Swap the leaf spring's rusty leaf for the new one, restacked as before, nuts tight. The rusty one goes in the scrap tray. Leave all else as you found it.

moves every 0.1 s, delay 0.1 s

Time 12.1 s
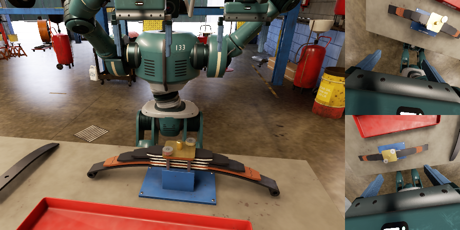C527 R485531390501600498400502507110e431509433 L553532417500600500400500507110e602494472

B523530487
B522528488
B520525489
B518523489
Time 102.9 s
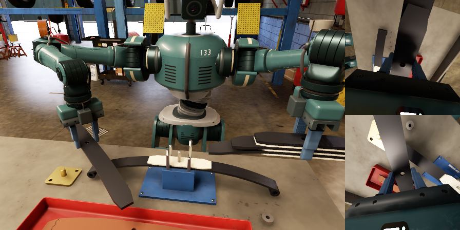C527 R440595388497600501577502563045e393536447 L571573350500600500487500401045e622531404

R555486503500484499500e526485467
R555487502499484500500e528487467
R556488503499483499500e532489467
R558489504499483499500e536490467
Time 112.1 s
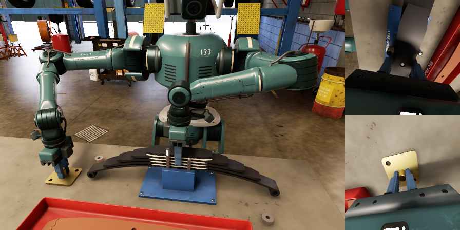C527 R407635398498600499513501599018e385551466 L506609389500600500486500401045e579538385

Le498498500
Le498498500
hold
L500504501500499500514
R500496500
R500493500 L500502500
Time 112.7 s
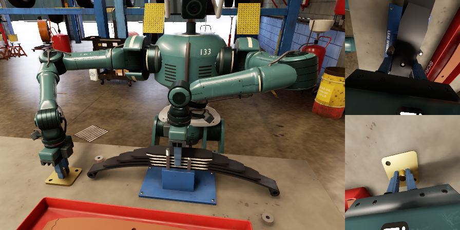C527 R407635399498600499513501599018e385551466 L506609389500600500487500401048e579538385

R500487499 Le499495501
R501480499 L501497500
R507469499 L501491501
R516461498 L501484501
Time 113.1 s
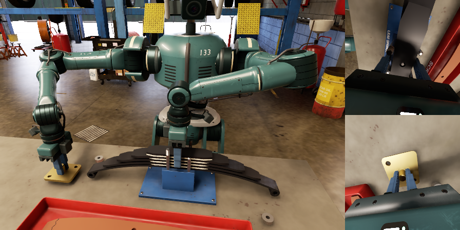C527 R407629399498600499513501599018e385551467 L506609389500600500487500401059e579537386

R528459497 L501477500
R536461496e503489487 L501473499
R542466496e504487482 L500473499
R545469496e505486479 L501473499500499500480
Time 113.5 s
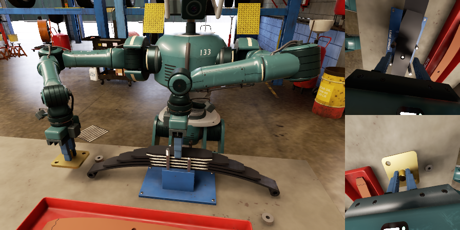C527 R419613397498600499513501599018e385548465 L506599389500600500487500401059e580533387

R547472496e508486474 L511477494500494500500
R548473495e510487471 L522482488500488500500
R549476495e514487467 L532493483500484500500
R550478496e516484467 L538502479500482500500
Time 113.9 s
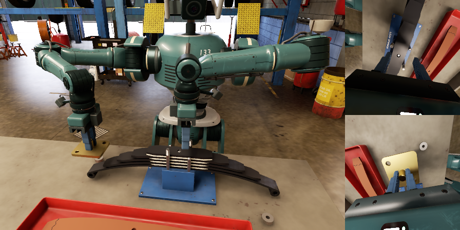C527 R439602395498600499513501599018e389542454 L512590386500600500499500400059e585529388

R550480496e520482466 L540509477500482500500
R551481495e524484464 L540512477500482500500
R551482495e527486464 L540514477500481499500
R551484495e530485466 L539516477500481499500
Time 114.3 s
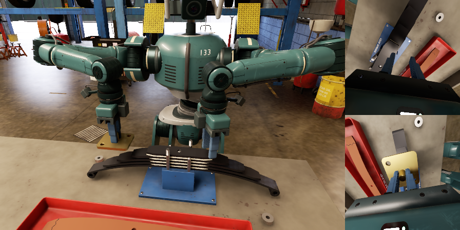C527 R461594393497600499513501599018e398535439 L528594376499600500526500403039e600531392

R552486495499500499500e534485467 L538517478500482500500
R553487496e538487468 L538519479500482500500
R553489496e540488470 L538520479500481500500
R552492496e542490473 L537522479500481500500
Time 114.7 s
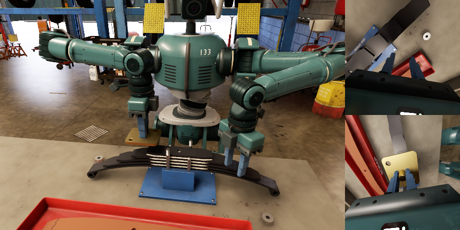C527 R480590391498600499513502599018e412529424 L543600367500600500548500412039e612535396

R551496495e544493475 L535523479499482500500
R548501496e542498478 L534526481500482499500
R535507497e532503484 L531528483500482499500
R519511498e518505491 L526529486500483500500
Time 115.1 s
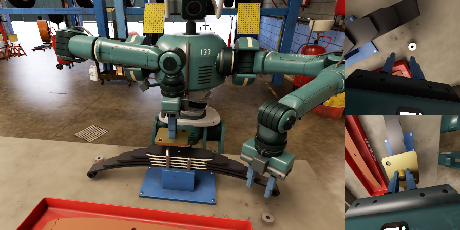C527 R504589389498600499513502599018e430527413 L559612357500600501572500431039e619540399

R507508499e507504496 L518525490499487500500
Re502501499 L510518495499491500500
L504510498
R499498500
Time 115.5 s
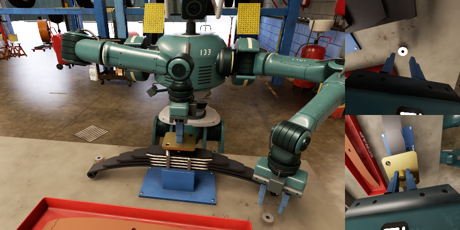C527 R507592389498600498513502599018e435528410 L566622354500600500583500445039e621545400

L499500500500500500500
hold
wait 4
R500499499 L500500500
hold
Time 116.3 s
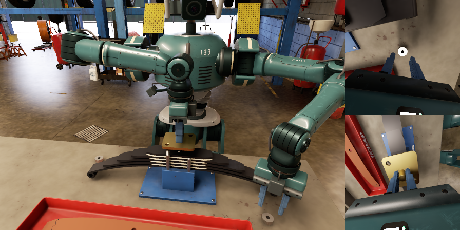C527 R507592389498600498513502599018e434528410 L566622354500600500583500445039e621545400

hold
L500500500
hold
L500501500
R500501500 L500508501
R501504500 L500517501
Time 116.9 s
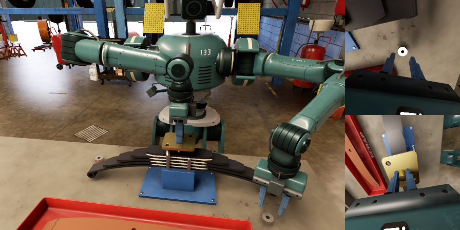C527 R507592388498600498513502599018e434529410 L566623353500600500583500445039e621545400

R501507501 L501522501
R500508501 L501522500
R500509501 L500519501
R500510500 L500515501
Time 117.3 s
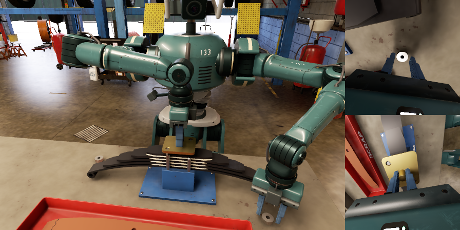C527 R507596388498600498513502599018e435530410 L566631354500600500583500445039e620549399

R500510500 L500509500
R500508500
R500504501
hold
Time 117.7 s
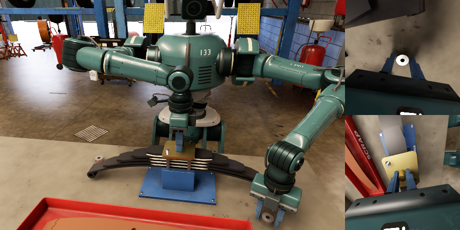C527 R507600388498600498513502599018e435532409 L566635354500600500583500445039e619551398

hold
L500500500500500500479
hold
hold
hold
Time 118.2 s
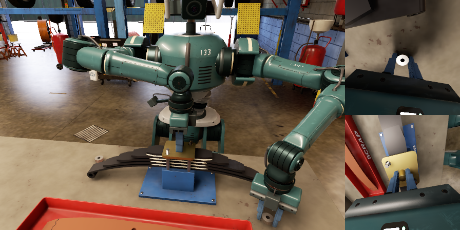C527 R507600388498600498513502599018e435532409 L566635354500600500583500445030e619551398

hold
hold
R500502500500500500518 L500496500
L500492500
R500501500 L500488500
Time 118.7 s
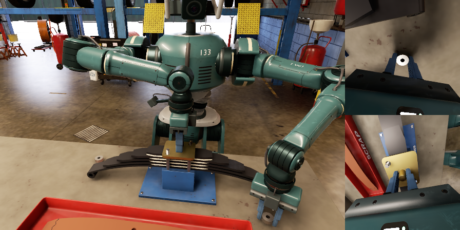C527 R507600388498600498513502599025e435532409 L566634354500600500583500445030e619551398

R500500501 L500485500500499500500
R500494500 L498479502500493500500
R500486500 L494475505500487500500
R500479500 L489472508500483500500
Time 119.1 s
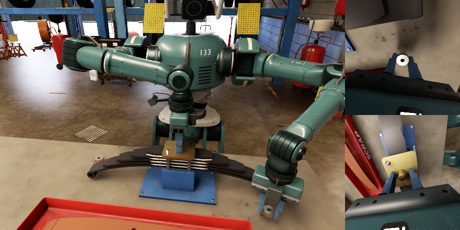C527 R507600388498600499513502599036e435532409 L566628354500600500586500448030e621548399

R498478501500499500504 L485472511500482500500e498485500
R486484505500494500500 L482473513500481500500e496483499
R473492511500487500500 L481476515501481500500e495487498
R463501515500483500500 L480478516501481500500
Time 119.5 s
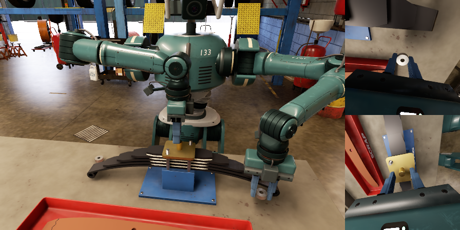C527 R504591390498600498507502600040e432529411 L559615359500600499597500476030e620542400

R459508517500481500500 L478479517500481500500
R458512517500481500500e459508524 L478479518500481499500
R458513517501481500500 L477480518500482500500
R458514517501481500500 L477482518501481500500
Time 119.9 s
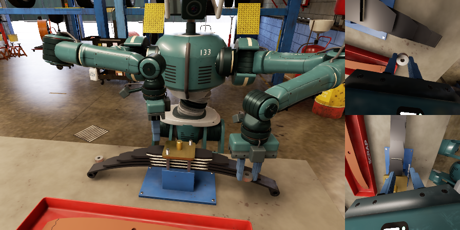C527 R489594396499600497483502599040e416531420 L551607366500600499600500500030e617537399

R459515517500481501500 L476483518501481500500
R460516516500481501500 L476484518500481500500
R460516516500481500500 L476484519500481500500
R461517516500481500500 L475485519500481500500e482485495
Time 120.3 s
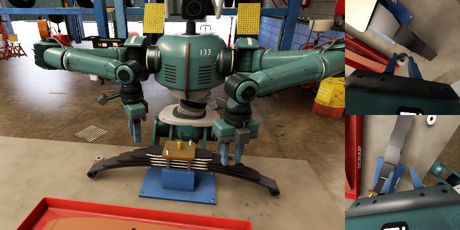C527 R469601405500600497453502588040e401537433 L540599374500600500595500530030e612533396

R460518516500481501500e475512541 L474486519500481500500e481484495
R460518516501480501500e477510543 L474487520500481500500
R460518516501480500500 L474488520500481500500
R461521516500481500500 L474489521501481500500
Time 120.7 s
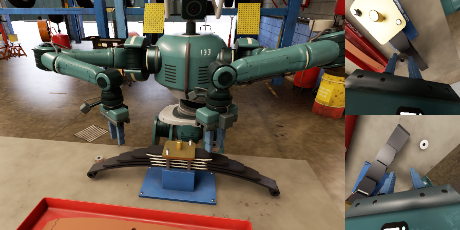C527 R452608412500600498430502571040e390543451 L529593383501600500583500556030e604527394

R462522515500481501500 L474490521501481501500
R464523515500481501500 L474494521500481501500
R467524513500482500500 L476498519500483500500
R476521510500485500500 L482503513500486500500
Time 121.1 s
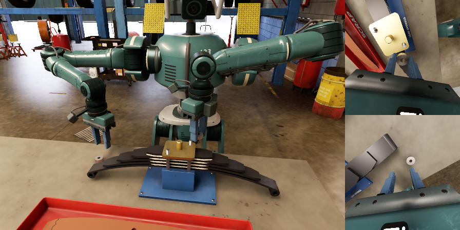C527 R437618419501600498413502550040e385549470 L519590392500600500565500576030e594522393

R486516506500490501500 L490507507500491500500
R494509502500495501500 L497506503500495500500
hold
hold
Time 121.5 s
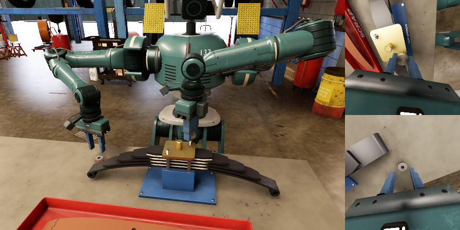C527 R431624421501600498408502538040e384551478 L515592395500600500555500583030e588521392

L500500500
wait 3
L501503499
L502506499
L502509499
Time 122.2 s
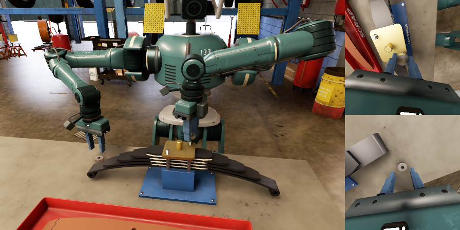C527 R431624421501600498408502539040e384551478 L515593394500600500555500583030e588521392

L501509500
L500508501
L500507500
hold
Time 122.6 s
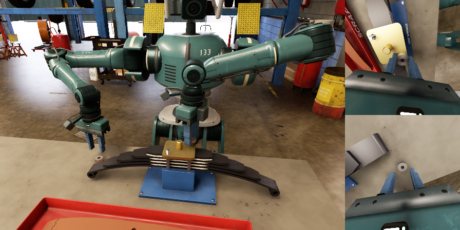C527 R431624421501600498408502539040e384551478 L515596394500600500555500583030e588523391

L501501500
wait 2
R500508500 L500501500500508500500
R500517500 L500501500500518500500
R500522500 L499501500500533500500
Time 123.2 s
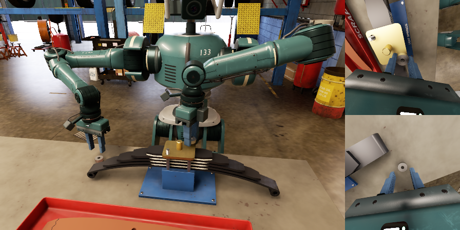C527 R431625421501600498408502539040e384551477 L515597394500600500559500581030e588523391

R500522500 L500501500500546500500
R500520500 L500501500500552500500e501507498
R500516500 L500501500500554500500
R500508500 L500501500500554500500
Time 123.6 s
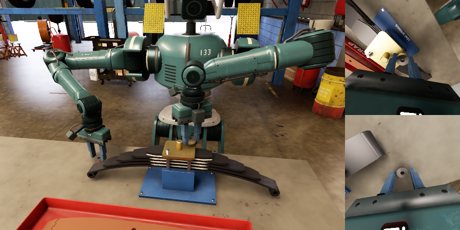C527 R431634421501600498408502539040e384553474 L515597395500600500594500535030e588526390

R500502500500500500478 L500501500500553500500
L500501500500554500500
L500501500500554500500
L500501500500554500500e500507498
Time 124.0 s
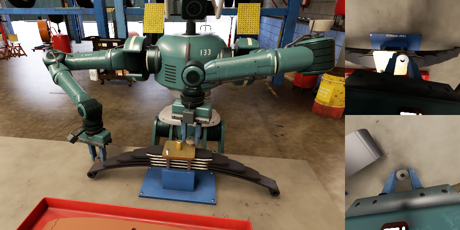C527 R431636421501600498408501538031e384553474 L515597395500600500591500458030e589530389

L500501500500554500500
R500497500 L500501500500554500500
R500493500 L500501500500553500500
R500489500 L500501500500553500500e500506499
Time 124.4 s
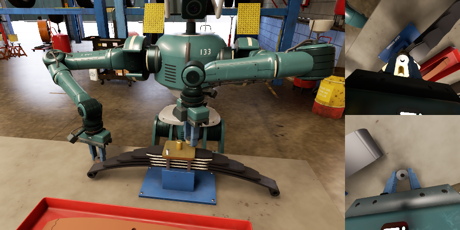C527 R431636421501600498408501538030e384553474 L515597395500600500535500406030e590533388

R501485500500499500500 L500501500500553500500
R501480499500494500500 L500501500500553500500
R503476498500488500500 L500501500500554500500
R504474497500484500500 L500501500500554500500e501505499
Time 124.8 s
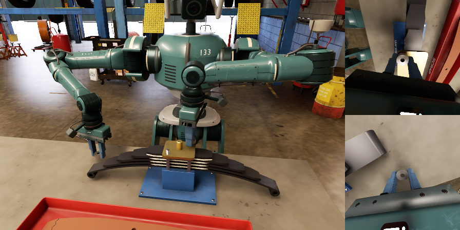C527 R431631421501600498407502537030e384552476 L515597395500600500468500405030e590536387

R505473497500483500500 L500501500500553500500
R507472496500483500500 L500501500500553500500
R509472495500482500500 L500501500500553500500
R510473494501482500500 L500501500500554500500
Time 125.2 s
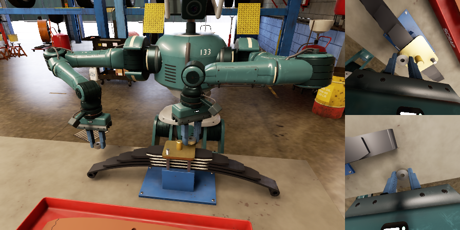C527 R433618420501600498401502512030e384550476 L515597395500600500407500464030e590539387

R511475493501483500500e501489485 L500501500500553500500e500502500
R512475492500483500500 L500501500500553500500
R513474492500482500500 L499501500500553500500
R514475492500482500500 L499501500500554500500
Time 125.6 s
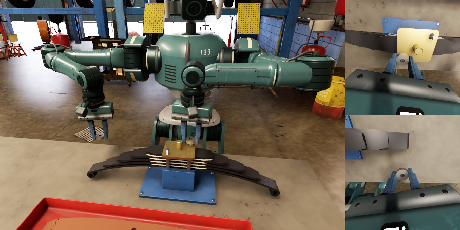C527 R437608418502600499401502489030e385547470 L515597395500600500405500531030e590540387

R515475492500482500500 L499501500500554500500
R515476491500483500500 L499501500500553500500
R516477491500483500500 L499501500500549500500e499501500
R516478491500483500500 L499501500500532500500
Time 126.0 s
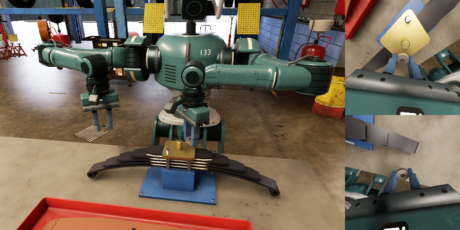C527 R444596414502600499408501460030e387542462 L515597395500600500462500593030e590543386

R515479492500484500500e508485482 L499501500500512500500
R512484493500487500500
R508490495500492500500
R504495497500496499500 L499501500500500500500
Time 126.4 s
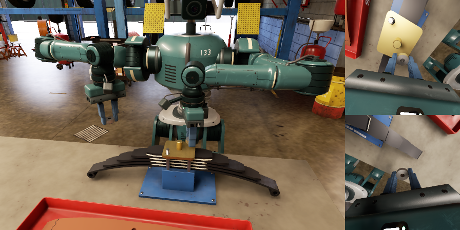C527 R450588411502600500420501440030e390536454 L515597395500600500490500600030e590542386

hold
R500500500500500500500
hold
L500500500500500500500
hold
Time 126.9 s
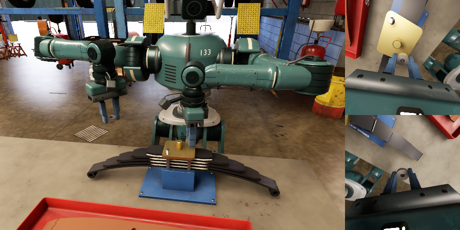C527 R451586410502600500422502438030e390536453 L515597395500600500491500600030e590542386

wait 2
L499500500500477500514
L499501500500453500510
L499501500500443500500
L499501500500443500500
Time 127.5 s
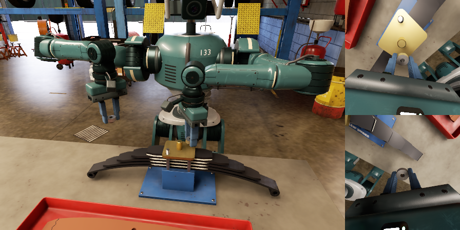C527 R451586410502600500422502438030e390536453 L515597395500600500460500591030e590542386

L499501500500442500500e499492501
L500501500500443500500
L500500500500443500500
L500500500500443500500
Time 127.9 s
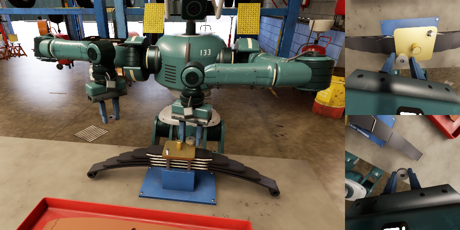C527 R451587410502600500422502438030e390536453 L515597395500600500409500541040e590539387

L500500500500443500500
L500500500500443500500
L501500500500443500500e500491502
L501500500500443500500
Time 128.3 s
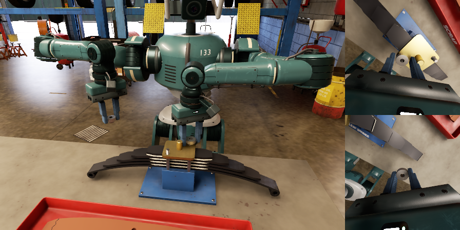C527 R451586410502600500422502438030e390536453 L515597395500600500413500451040e590538387

L500500500500443500500
L500500499500444500500
L500500500500443500500
L500500500500442500500
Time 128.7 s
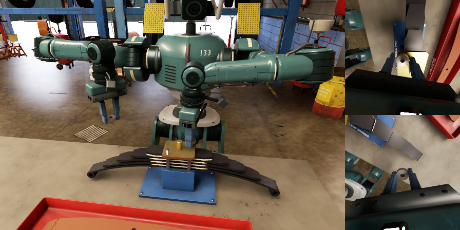C527 R451586410502600500422502438030e390536453 L515597395500600500477500403040e590535388

L500500500500443500500e498490502
L500499500500444500500
L500499500500443500500
L500500500500443500500
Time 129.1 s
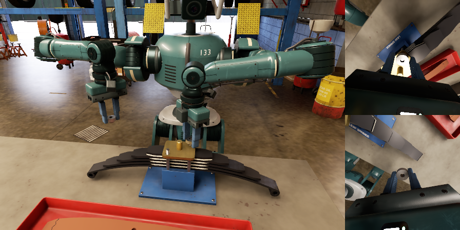C527 R451586410502600500422502438030e390536453 L515597395500600500557500418040e589531388

L500500500500443500500
L500500500500443500500
L500500500500443500500e497488503
L500500501500443500500
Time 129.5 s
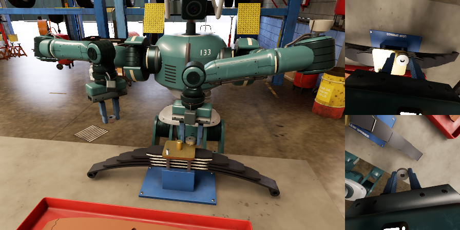C527 R451586410502600500422502438030e390536453 L515597395500600500599500487040e589529389

L500500501500443499500
L500500500500444500500
L499500499500444500500
L500500500500447500478
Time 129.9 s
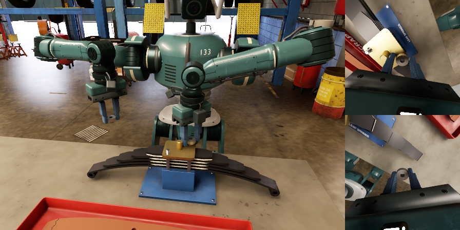C527 R451587410502600500422502438030e390536453 L515597395500600500576500564040e588524390

L500500500500465500500
L500500500500489500500
L500501500500519500500e500502500
L500501500500543500500
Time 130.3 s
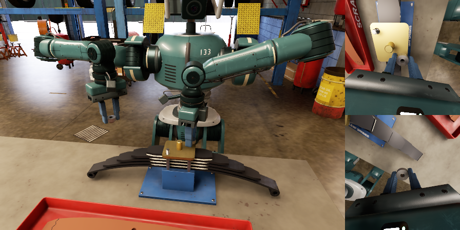C527 R451586410502600500422502438030e390536453 L515597395500600500536500593030e587522391

L500501500500556500500
L500500499500558500500
L500500499500558500500
L500500500500557500500e501509497
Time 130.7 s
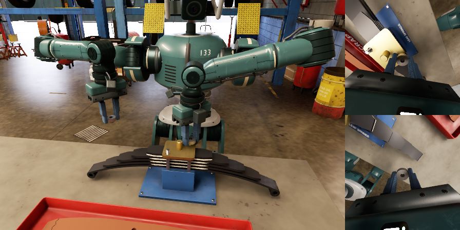C527 R451586410502600500422502438030e390536453 L515597395500600500583500556030e588525390

L500501500500557500500
L500501500500557500500
L500501499500557500500
L499501499500558500500e500507498
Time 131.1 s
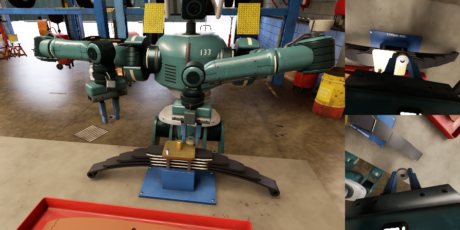C527 R451586410502600500422502438030e390536453 L515597395500600500594500466030e589530389

L499501499500556500500
L499501500500557500500
L499501500500557500500
L499501500500557500500
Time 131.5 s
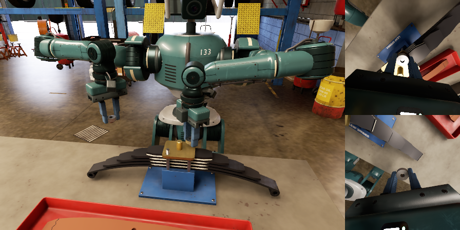C527 R451586410502600500422502438030e390536453 L515597395500600500538500407030e589533388

L499501500500557500500e500505499
L499501500500557500500
L499501500500558500500
L499501500500558500500
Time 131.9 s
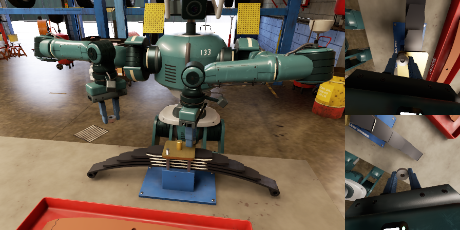C527 R451587410502600500422502438030e390536453 L515597395500600500457500410030e589536387

L500501500500557500500
L500501500500557500500e502505499
L500501500500557500500
L500501500500558500500
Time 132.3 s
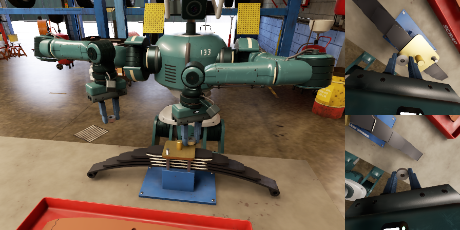C527 R451586410502600500422502438030e390536453 L515597395500600500404500471030e590539387

L500501500500558500500
L500501500500557500500
L500501500500557500500e500503500
L499501500500557500500
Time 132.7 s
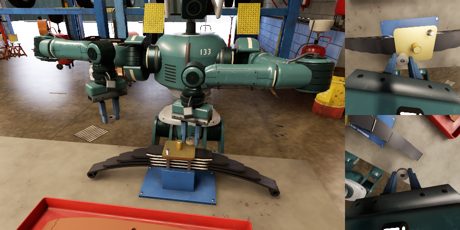C527 R451586410502600500422502438030e390536453 L515597395500600500410500543030e590541386

L499501500500557500500
L499501500500554500500
L499501500500534500500
L499501500500513500500
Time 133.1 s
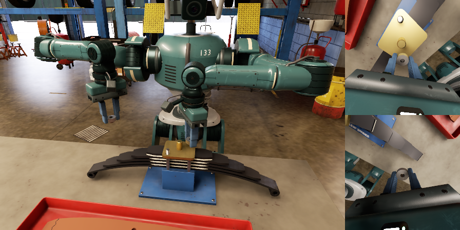C527 R451586410502600500422502438030e390536453 L515597395500600500470500595030e590543386

hold
hold
L500500500500500500500
hold
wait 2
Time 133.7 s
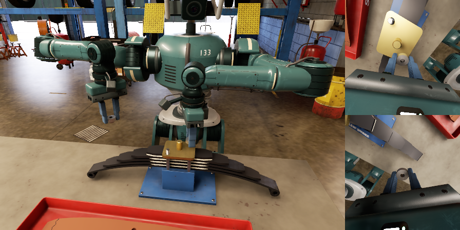C527 R451586410502600500422502438030e390536453 L515597395500600500491500600030e590543386

L500500500500477500515
L499501500500454500509
L499501500500444500500
L500500500500443500500
